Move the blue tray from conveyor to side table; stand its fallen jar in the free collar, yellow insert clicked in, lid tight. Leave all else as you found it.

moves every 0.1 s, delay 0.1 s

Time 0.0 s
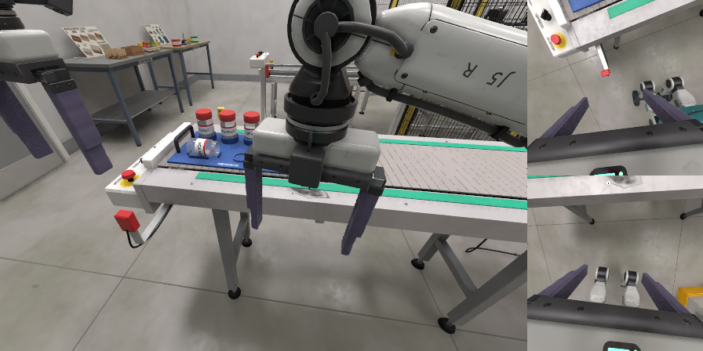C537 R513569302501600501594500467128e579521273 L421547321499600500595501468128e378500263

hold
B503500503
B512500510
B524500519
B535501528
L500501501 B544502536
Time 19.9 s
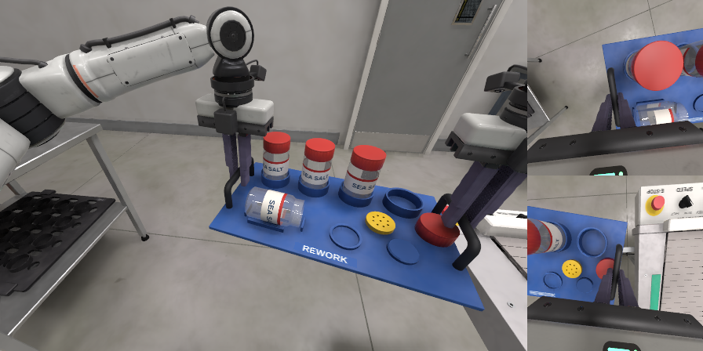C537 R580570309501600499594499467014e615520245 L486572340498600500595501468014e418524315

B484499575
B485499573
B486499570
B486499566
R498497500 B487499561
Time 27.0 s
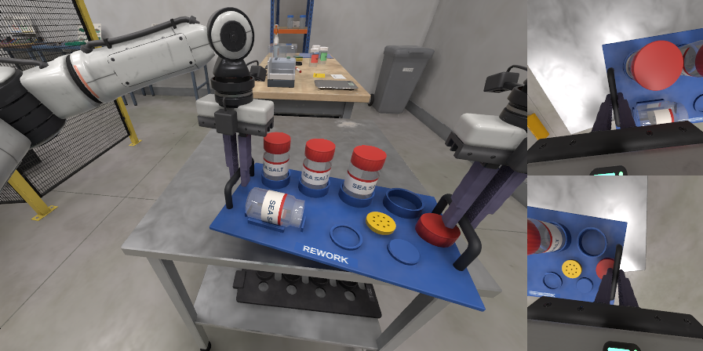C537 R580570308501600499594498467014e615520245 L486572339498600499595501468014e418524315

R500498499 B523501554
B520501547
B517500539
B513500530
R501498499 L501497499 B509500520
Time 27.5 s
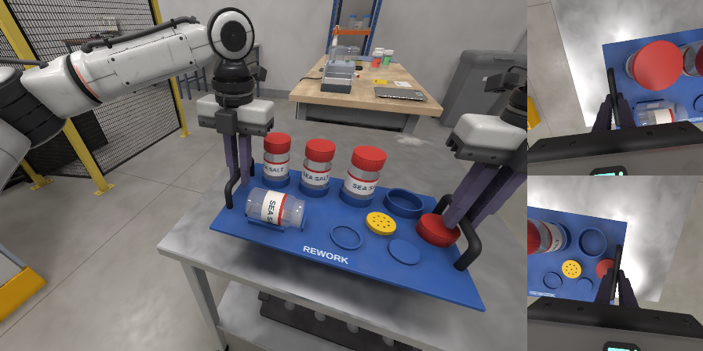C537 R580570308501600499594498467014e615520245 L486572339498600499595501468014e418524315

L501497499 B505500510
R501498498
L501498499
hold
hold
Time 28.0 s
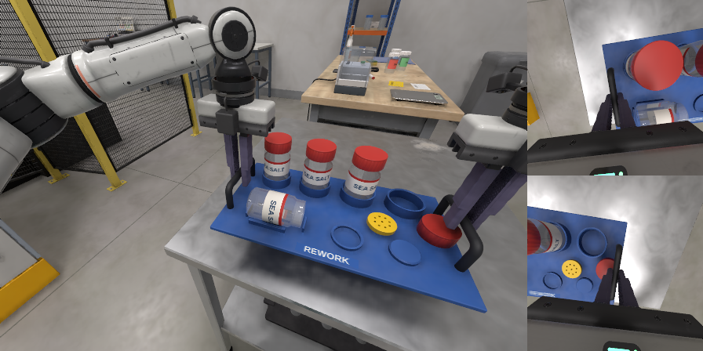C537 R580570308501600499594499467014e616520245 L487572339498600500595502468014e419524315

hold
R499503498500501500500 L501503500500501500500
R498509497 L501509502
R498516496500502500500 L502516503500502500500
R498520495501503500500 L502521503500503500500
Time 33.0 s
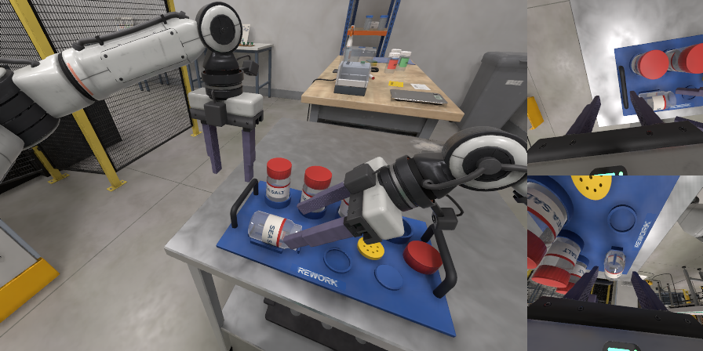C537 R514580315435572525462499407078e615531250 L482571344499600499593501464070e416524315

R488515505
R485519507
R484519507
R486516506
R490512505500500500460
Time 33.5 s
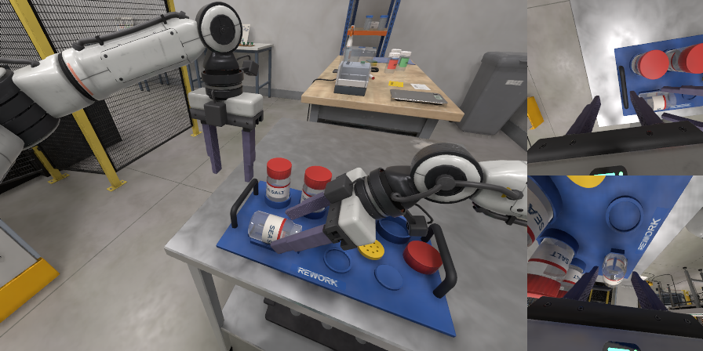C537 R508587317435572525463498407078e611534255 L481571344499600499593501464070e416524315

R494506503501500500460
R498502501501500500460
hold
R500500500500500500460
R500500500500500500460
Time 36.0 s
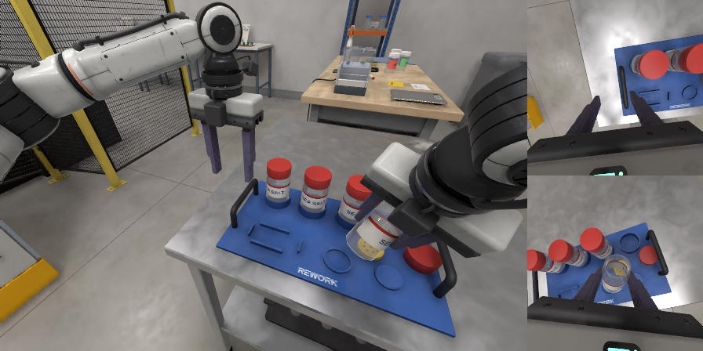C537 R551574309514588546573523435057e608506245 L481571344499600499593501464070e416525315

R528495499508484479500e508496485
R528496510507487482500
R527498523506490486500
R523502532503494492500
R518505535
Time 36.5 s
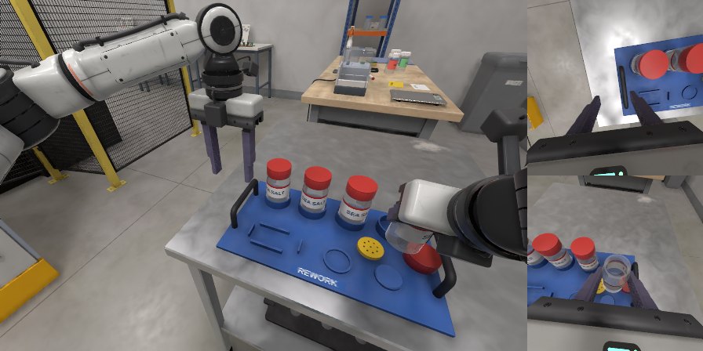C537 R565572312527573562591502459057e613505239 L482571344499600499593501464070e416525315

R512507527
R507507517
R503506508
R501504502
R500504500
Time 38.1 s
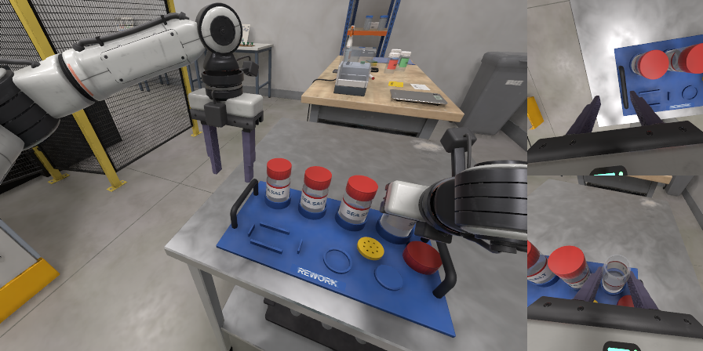C537 R572583327528571565592498462057e613513245 L481571344499600499593501464070e416525315

R500504499
hold
hold
R500504499499500500514
R500504499499500500510
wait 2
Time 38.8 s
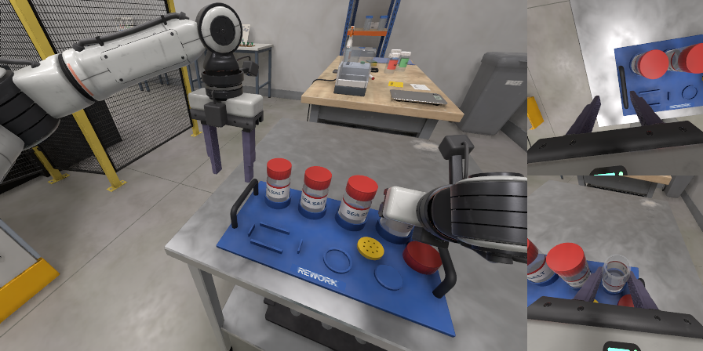C537 R572583327528570566592499462057e613513245 L482571344499600499593501464070e416525315

hold
hold
R499497497
R498491492
R494483484499500501500
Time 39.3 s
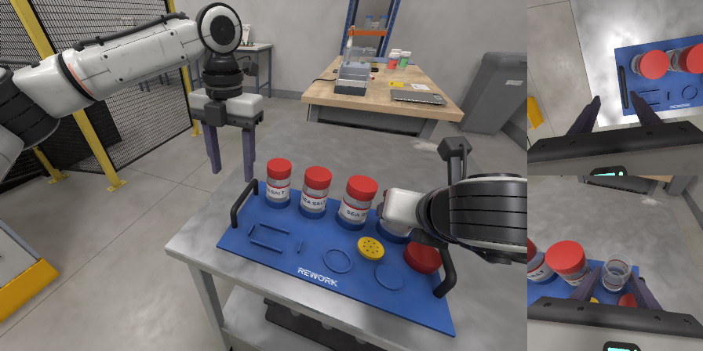C537 R571584326528571565592498462067e613513245 L481571344499600499593501464070e416525315

R489476476
R485481477494500502503
R483496484485501506500
R483508492479501508500
R484514497478500509496
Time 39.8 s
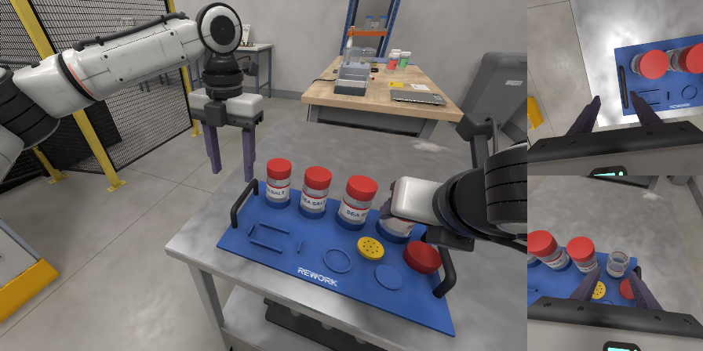C537 R565576316525579556592499461070e612507242 L482571344499600499593501464070e416525315

R485515499478500509500
R486514498478500509500
R486512497479500509500
R487510498481500509500e487510519
R490508498484500507500e488508516
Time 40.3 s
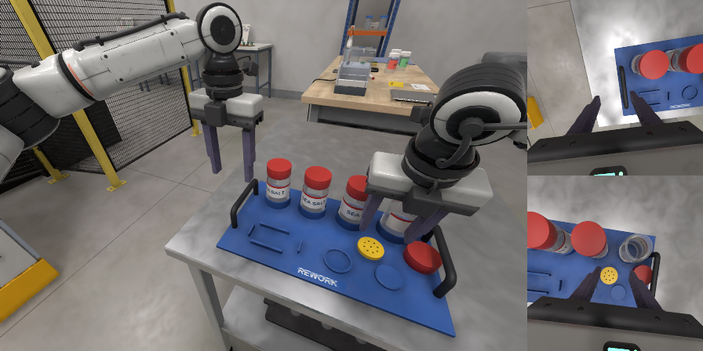C537 R557584315510598518592498462066e606511253 L482571344499600499593501464070e416525315

R493505498489500505500
R496503499494500503500
R499504499
R500505500
R500504500
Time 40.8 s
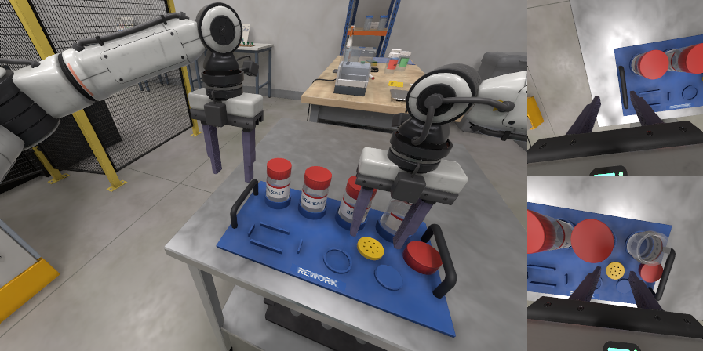C537 R553587314501600499593499462066e602515258 L482571344499600499593501464070e416525315

R500502500
hold
hold
R500506498
R500512496
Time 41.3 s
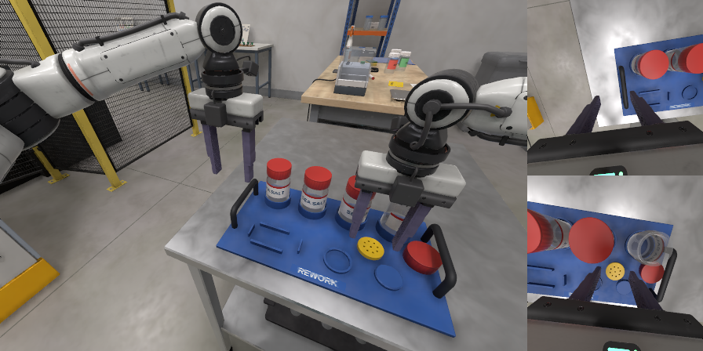C537 R553588314501600500593499462066e602515258 L482571344499600499593501464070e416525315

R500514496
R500511498
R500506499
R500502499
hold
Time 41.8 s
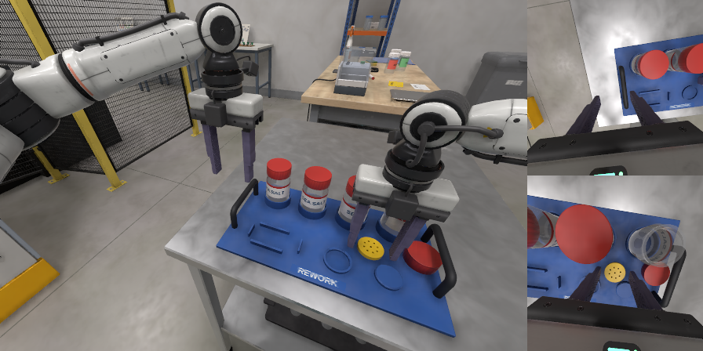C537 R553594313501600500593499462066e603518258 L481571344499600499593501464070e416525315

R500500500499500500460
R500500500499500500460
R500500500500500500460
hold
hold
R500500500500500500460
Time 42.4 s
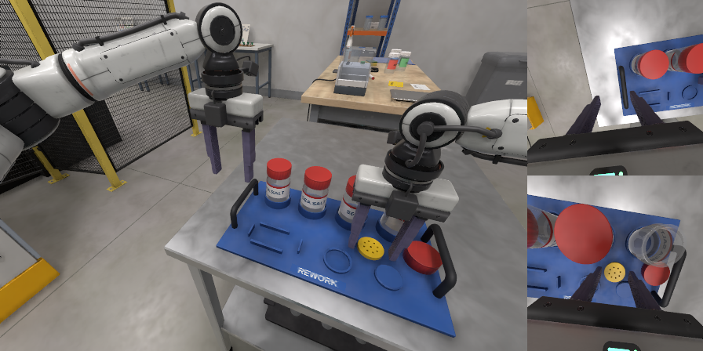C537 R553594313501600499593498462052e603518258 L481571344499600499593501464070e416525315

R500498500500500500490
R500490500500500500490
R500479500500500500490
R501466501
R504456504e495481495
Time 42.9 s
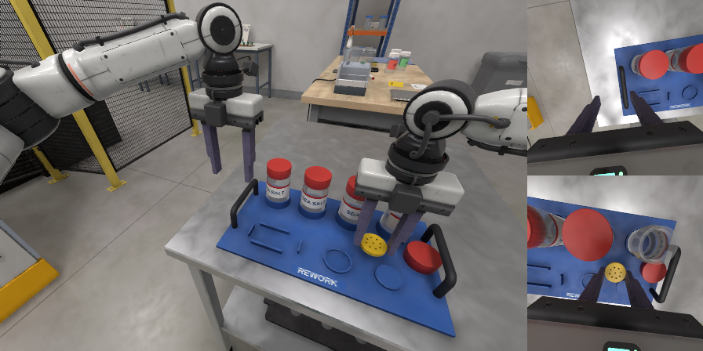C537 R553589313501600499593498462047e603516258 L482571344499600499593501464070e416525315

R510452507e493480495
R517455512e494484496
R528472519 L500500500
R535489524
R531498522
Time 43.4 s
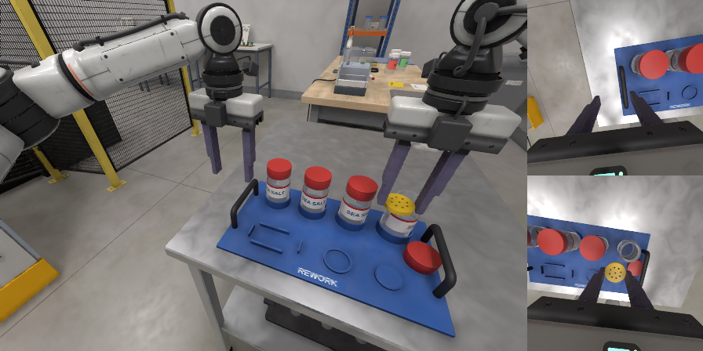C537 R562566318501600499593499462047e600508256 L482571344499600499593501464070e416525315

R521500516
R510502508
R502504503
R500504501
R499503500
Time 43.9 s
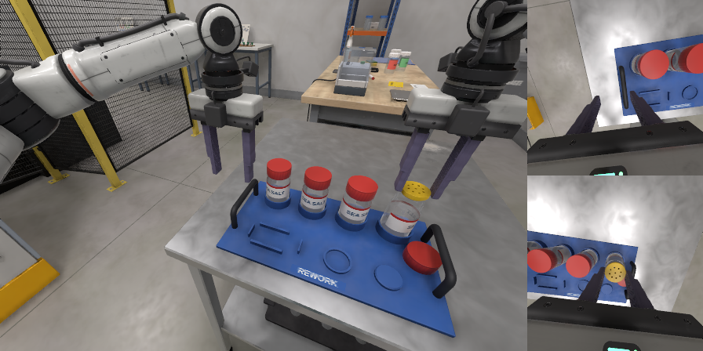C537 R571566326501600499593498462047e599510258 L481571344499600499593501464070e416525315

hold
hold
hold
R500503499
R500506498
R501507499
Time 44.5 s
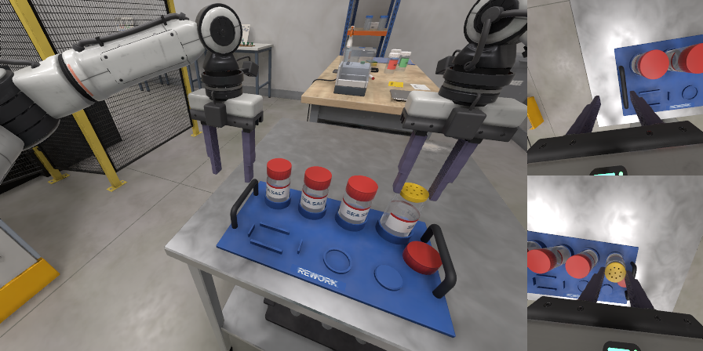C537 R571568325501600499593498462047e600511258 L481571344499600499593501464070e416525315

R501507500
R500508500
R500507499
R500507499
hold
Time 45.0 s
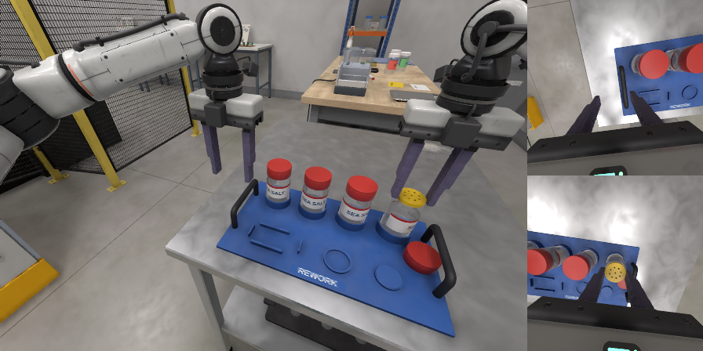C537 R571570325501600500593499462047e601512257 L482571344499600499593501464070e416525315

R500504499
R500501499
R500498499 L500500500
R500496499
R500496500
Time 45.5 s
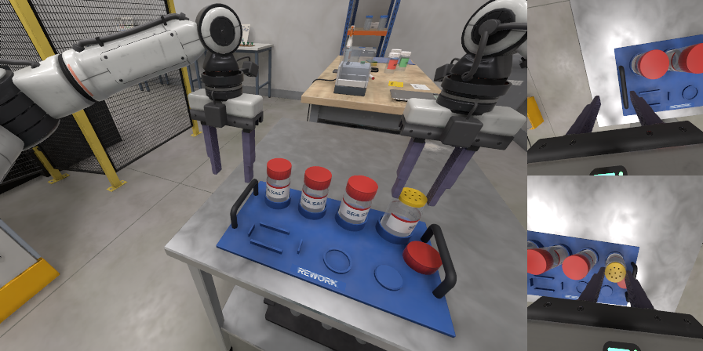C537 R571570325501600499593499462047e601512257 L481571344499600499593501464070e416525315

hold
hold
hold
R500502500
R500505500500500500519
hold
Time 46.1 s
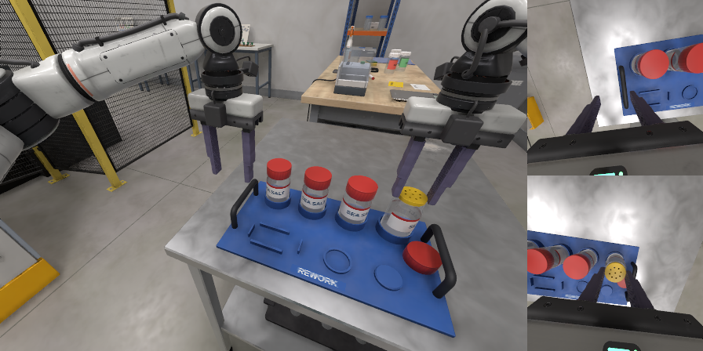C537 R571570325502600499593498462047e601512258 L481571344499600499593501464070e416525315

hold
hold
R500499501 L500500500501500500503
R500491501 L503500499503500499500
R499483500500502500507 L507500498505500498500
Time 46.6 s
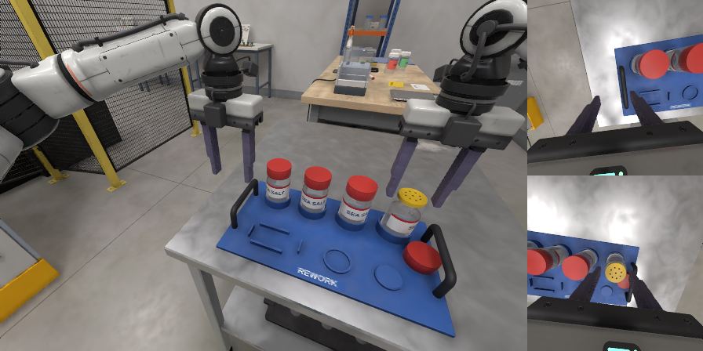C537 R571570325501600499593498462066e601512258 L482571344499600501593501464070e416525315

R500482496500510500500 L512499497509500496500
R502486493500520500500e500488492 L517499496512500495495
R504492490500526500500 L519499495514500495500
R504497489500528499500 L518498496515500494500
R503501489500529499500 L518498496515501494505
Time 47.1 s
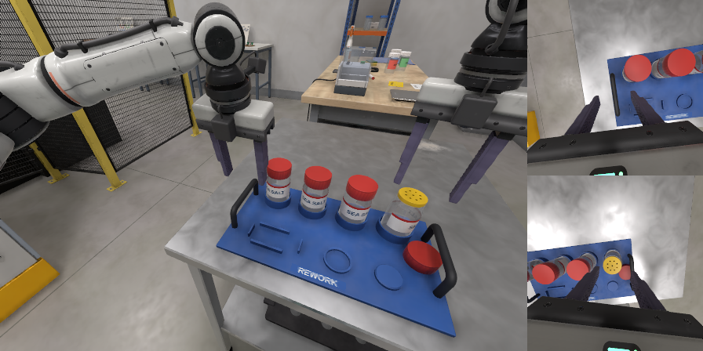C537 R572562322501600499579498439073e600507255 L489571342505598519593502464073e414524314

R503501489500529500500 L519498496514501494500
R504500489500529500500 L520498495514500494500
R503500488500529500500 L519497494514500493500
R502501488500529500500e506493489 L519498494515500493500e504496501
R503501489500529500500e505492489 L520499494515500494500
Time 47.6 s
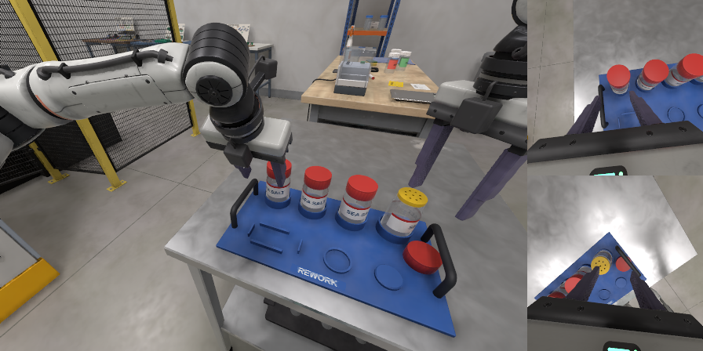C537 R574563315501600498529498404073e605505249 L500570339518586548593501464068e413524314

R504501489500529500500 L520497493515501494500
R503501489500529500500 L519496493514501494500
R503502489500529499500 L518494493514500494500
R503506489500527499500 L519493492514500494500
R503520493500518500500 L519493493514500494500
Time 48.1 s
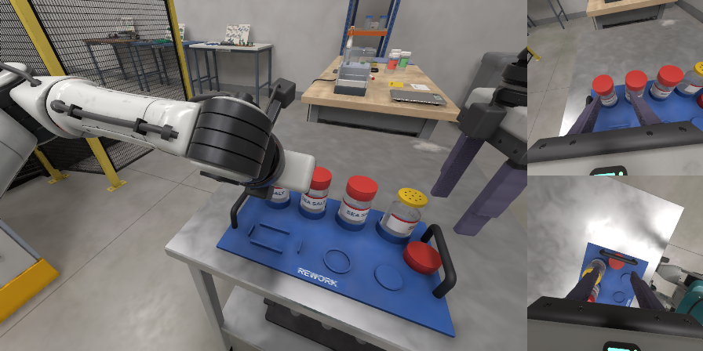C537 R575564308502600498473499404073e608502243 L511568335527566570593500464068e421523316

R502533497500508500500e507508498 L517494494513500495500
R501531499 L512494495510501496500
R500519500 L508495496506501497500
R500511500 L504500498503500499500
R501508499 L501505499
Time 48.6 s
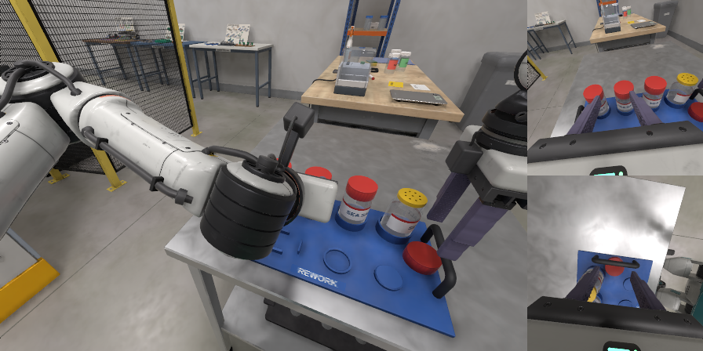C537 R576577307501600498462499408073e610505242 L518565332532550581593500463068e432523318

R500504499 L499504500
R499502500 L499502500
hold
hold
hold
R508500501502500505460
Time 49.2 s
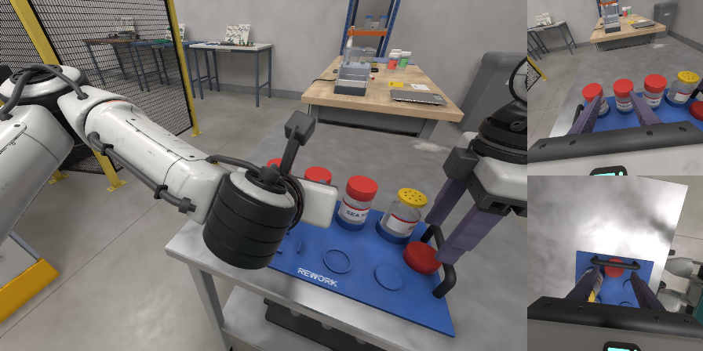C537 R576579306501600498462499407073e611506243 L518566332532549581593500463068e433524318

R518500503504500510460
R527502504507501517460
R530504506509501522500
R525511505510500526460
R515519504511500527460
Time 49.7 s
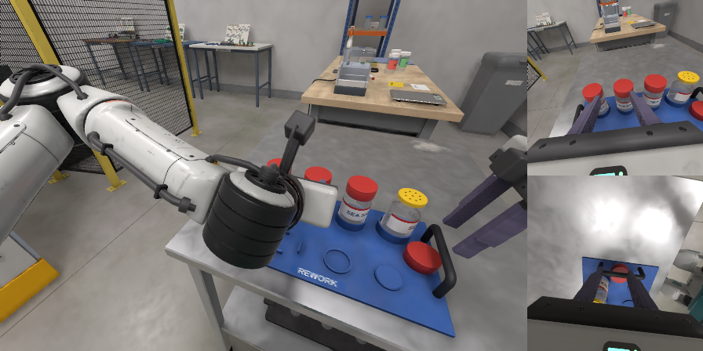C537 R586580308477597508462498408046e622516231 L518566332532549581593500463068e433524318

R507521505511501526467
R502520506511501524500
R497517505508500517500e504518493
R492513504504500509500e501509499 Le500497499
R493507503
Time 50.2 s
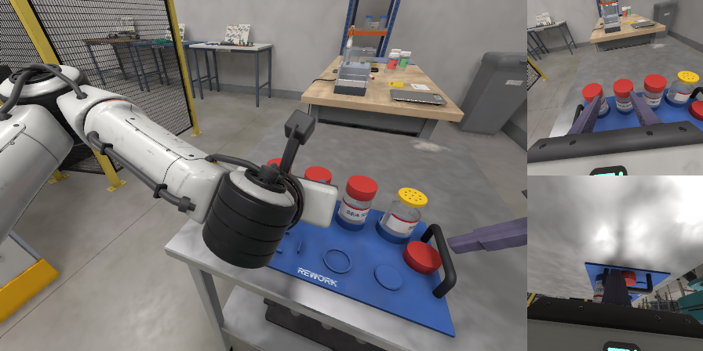C537 R590590311437574524462498407000e629533220 L518566332532549581593500463068e433524318

R497505500 L500500500
R499503499500500500500
hold
hold
hold
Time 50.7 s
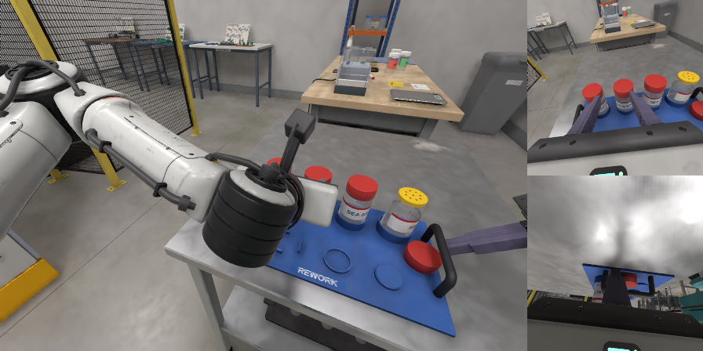C537 R588593311435572525462499407000e630535220 L518566332532549581593500463068e433523318

R496500501
R493500502
R492501502
R492501501
R492501497
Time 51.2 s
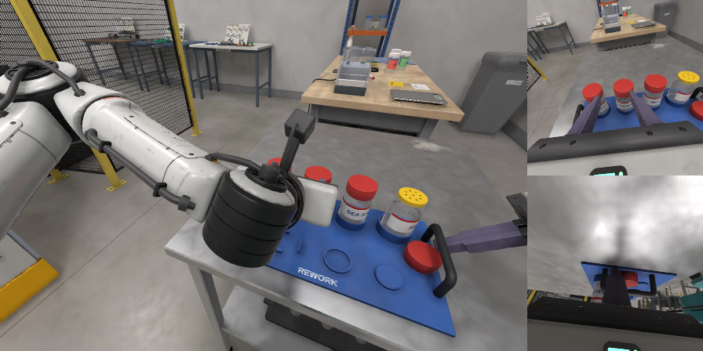C537 R586593312435572525462499407000e629535221 L518566332532549581593500463068e433523318

R492500492
R492499489
R492499489
R493500490
R493500491
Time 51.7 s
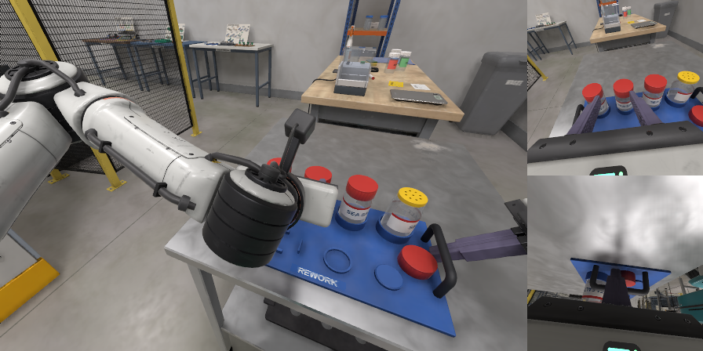C537 R581593308436572525462499407000e630535217 L518566332532549581593500463068e433523318

R496500495
R500499498500500500540
R505496497499500498540
R511492493498500495540
R517485489496500490540
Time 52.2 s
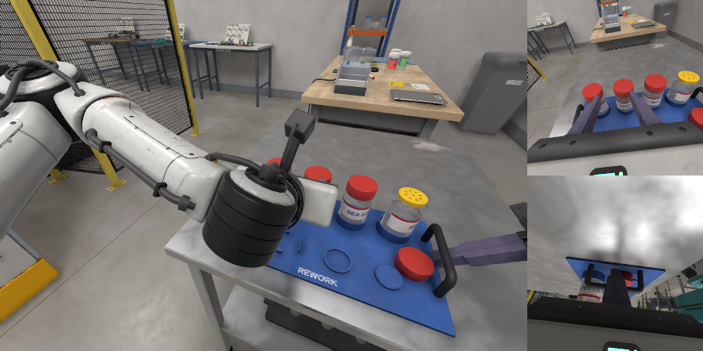C537 R580592305436573525462499408000e631535214 L518566332532549581593500463068e433523318

R519479488493499485540
R509478491491499480540e494473512
R496480495490500476523e489466524
R485482499489500475500e483463535
R479485502490500476500e476462542
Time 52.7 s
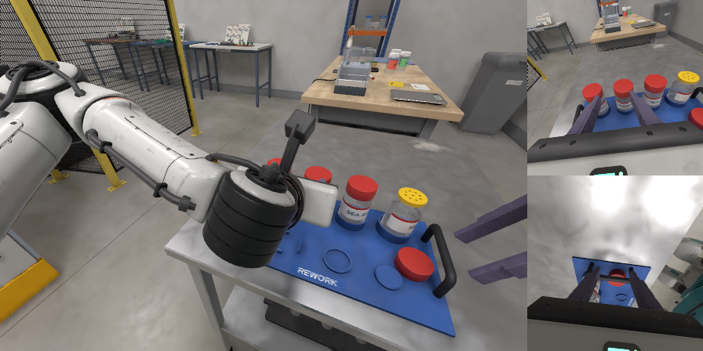C537 R585582300462592514462499407069e628523218 L518566332532549581593500463068e433523318

R473493504491499479500
R469499504493499483500
R474501504495500488500
R482501504497500493500
R491502502499500497500
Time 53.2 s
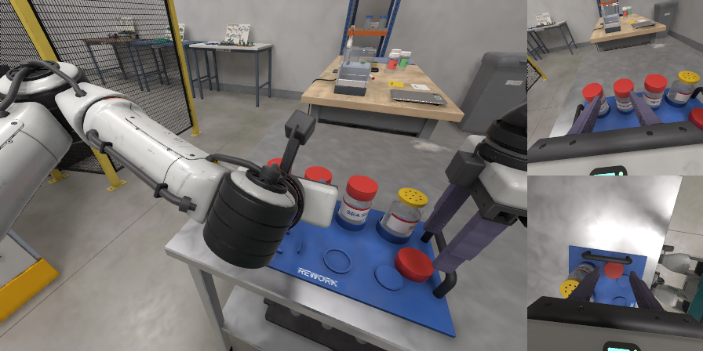C537 R571578302500600499462499408069e614507240 L518566332532549581593500464068e433523318

R497504500
R500503500
hold
R500501500
hold
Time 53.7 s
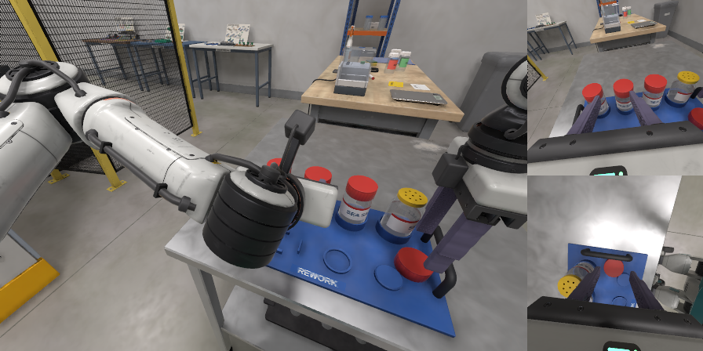C537 R569579302501600498462499408069e611507242 L518566332532549581593500463068e433523318

hold
hold
R501510500500500500496
R501520501
R500525502
R499524502500499500506e499506506
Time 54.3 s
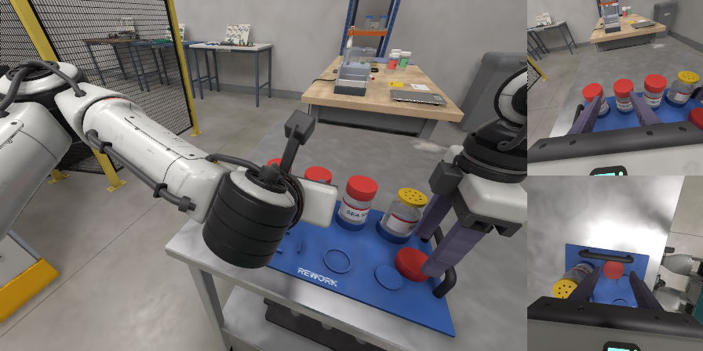C537 R569584302501600498462499408069e612509243 L518566332532549581593500463068e433523318

R499520500
R500514500500500500460
R500508500500500500460
R500503500500500500460
R500500500500500500460
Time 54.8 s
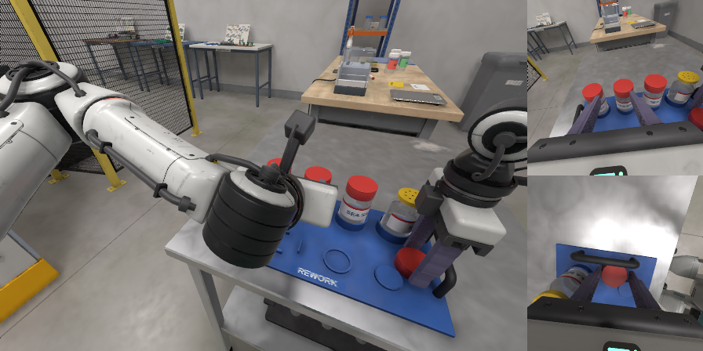C537 R569593303501600498462498407063e612512245 L518566332532549581593500463068e433523318

R499499500500500500490
R496495501500500500490
R493489502500500500490
R493481503
R495475503500499500500
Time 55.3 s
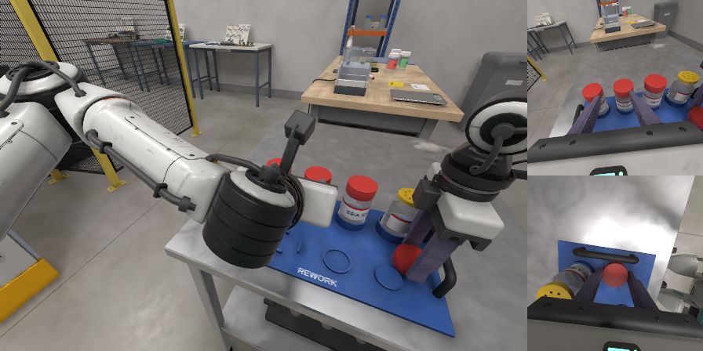C537 R567591303501600498463498407057e611510246 L518566332532549581593500463068e433523318

R497468503500491500500
R500465502500481500500
R502471502500474501500
R504480503500469501500e499497499
R504484502499467500500
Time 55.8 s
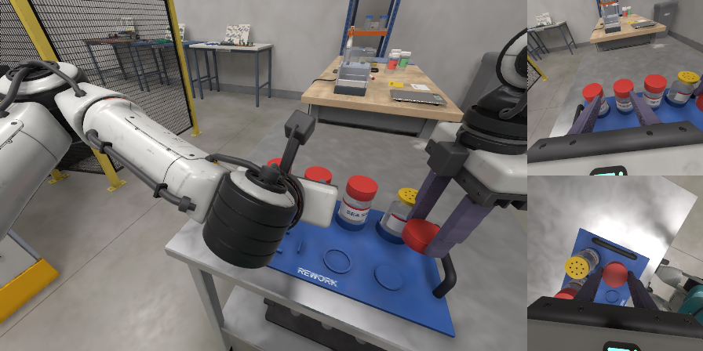C537 R567574305501600499494499400057e609507245 L518566332532549581593500463068e433523318

R502484502500467500500 L501501499
R502484502500466500500 L508502496
R504485503500466500500 L517503493500501500500
R504488506499467500500 L529506486500503500500
R503491510499467500500e494500507 L538508480500503500500e544502499
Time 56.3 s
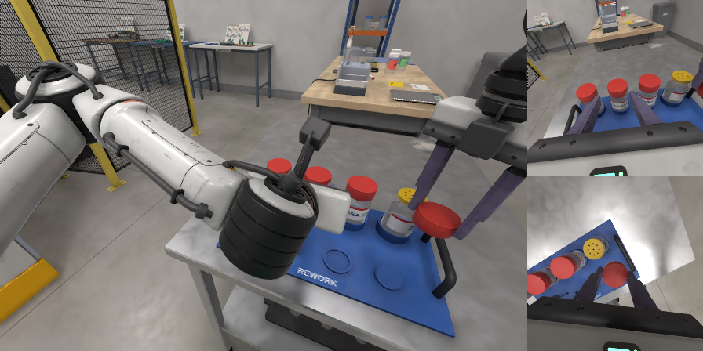C537 R569566307501600499550499414057e609507245 L522567331532549581593500463068e438524318

R503496515500466500500 L544508477500503500500e551502495
R502500520501466500500 L545507475500504500500e549504492
R501502523500467500500 L545508476500504499500e546505489
R500503523500467500500 L545508478500504499500e542504487
R501503522501467500500 L545510481500504500500
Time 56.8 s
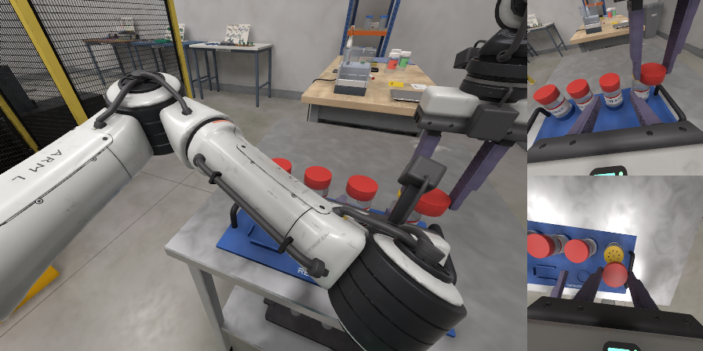C537 R570563318501600498594498467057e604509252 L548572317538549578590500457068e464526315

R501502520501470500500 L543513486500504500500
R500502515500477500500 L534515501
R500502510500484500500 L524516517
R500501505501492500500 L519517525e499508502
L517516526e498505502
